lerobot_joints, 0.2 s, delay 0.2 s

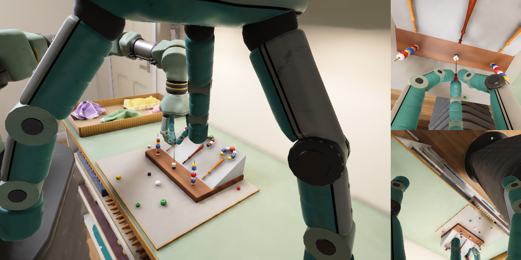R joints 120 42 -78 122 -99 129 96, 330 -170 360, 0 0 -100, -57 82 0, 142, tips 0 -82 147, 71 41 147, -71 41 147. L joints 101 61 -104 113 -118 102 -5, 440 327 134, 0 0 -100, 91 -42 0, 7, tips 0 11 146, 9 -6 145, -10 -6 145. Torso joints 330. Base. Camera 299 -282 448, 29 87 -41, 95 -29 7
{"right_j1.pos": 120.4, "right_j2.pos": 41.6, "right_j3.pos": -78.3, "right_j4.pos": 122.3, "right_j5.pos": -99.2, "right_j6.pos": 129.0, "right_j7.pos": 96.0, "right_grip.pos": 100, "right_thumb_x.pos": 0.0, "right_thumb_y.pos": -81.8, "right_thumb_z.pos": 146.7, "right_index_x.pos": 70.7, "right_index_y.pos": 40.7, "right_index_z.pos": 146.7, "right_middle_x.pos": -70.8, "right_middle_y.pos": 40.7, "right_middle_z.pos": 146.7, "left_j1.pos": 101.5, "left_j2.pos": 61.0, "left_j3.pos": -103.9, "left_j4.pos": 113.0, "left_j5.pos": -118.1, "left_j6.pos": 101.8, "left_j7.pos": -5.5, "left_grip.pos": 5, "left_thumb_x.pos": 0.0, "left_thumb_y.pos": 11.2, "left_thumb_z.pos": 145.7, "left_index_x.pos": 9.2, "left_index_y.pos": -6.0, "left_index_z.pos": 145.5, "left_middle_x.pos": -10.3, "left_middle_y.pos": -6.1, "left_middle_z.pos": 145.4, "t1.pos": 330.5, "forward.pos": 0.0, "left.pos": 0.0, "turn_left.pos": 0.0}

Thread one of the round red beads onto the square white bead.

{"right_j1.pos": 120.4, "right_j2.pos": 41.6, "right_j3.pos": -78.3, "right_j4.pos": 122.3, "right_j5.pos": -99.2, "right_j6.pos": 129.0, "right_j7.pos": 96.0, "right_grip.pos": 100, "right_thumb_x.pos": 0.0, "right_thumb_y.pos": -81.8, "right_thumb_z.pos": 146.7, "right_index_x.pos": 70.7, "right_index_y.pos": 40.7, "right_index_z.pos": 146.8, "right_middle_x.pos": -70.7, "right_middle_y.pos": 40.7, "right_middle_z.pos": 146.8, "left_j1.pos": 101.0, "left_j2.pos": 61.0, "left_j3.pos": -103.9, "left_j4.pos": 113.0, "left_j5.pos": -118.3, "left_j6.pos": 101.4, "left_j7.pos": -5.3, "left_grip.pos": 2, "left_thumb_x.pos": 0.0, "left_thumb_y.pos": 10.3, "left_thumb_z.pos": 145.0, "left_index_x.pos": 7.4, "left_index_y.pos": -5.4, "left_index_z.pos": 144.5, "left_middle_x.pos": -8.2, "left_middle_y.pos": -4.6, "left_middle_z.pos": 144.4, "t1.pos": 330.5, "forward.pos": 0.2, "left.pos": 0.0, "turn_left.pos": 0.0}
